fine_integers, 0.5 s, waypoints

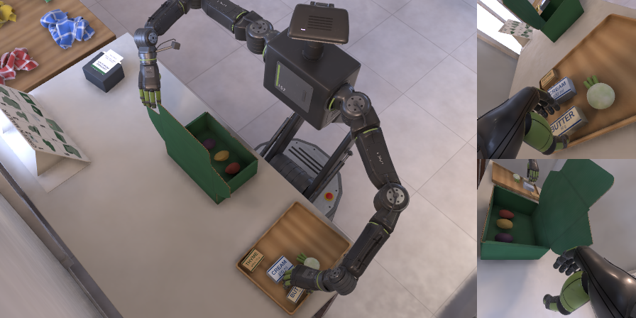R 413 -370 952, 5 6 -100, 62 78 8, 51, tips 15 14 124, 21 80 125, 4 80 125, -13 81 122, -28 82 110. L 517 450 837, 17 3 -99, -19 98 0, 46, tips 15 -16 124, 21 -77 126, 4 -77 125, -13 -78 122, -28 -80 109. Base. Camera 1019 652 2506, -36 -35 -87, -72 70 1
41317,-36962,95246,10288,29329,1203,5121,1465,1362,12426,2112,7983,12494,387,7981,12501,-1285,8092,12167,-2757,8222,10952,51708,45042,83667,-2821,29577,239,4635,1473,-1594,12442,2092,-7719,12566,401,-7738,12491,-1273,-7772,12163,-2761,-8009,10948,0,0,0

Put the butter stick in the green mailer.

41348,-36994,95220,10286,29326,1198,5148,1476,1370,12425,2109,7938,12495,392,7921,12500,-1282,8110,12169,-2762,8206,10951,51792,44859,80640,-2837,29566,277,4629,1474,-1601,12443,2092,-7712,12567,399,-7741,12487,-1270,-7844,12156,-2758,-8024,10947,-24,-13,-1
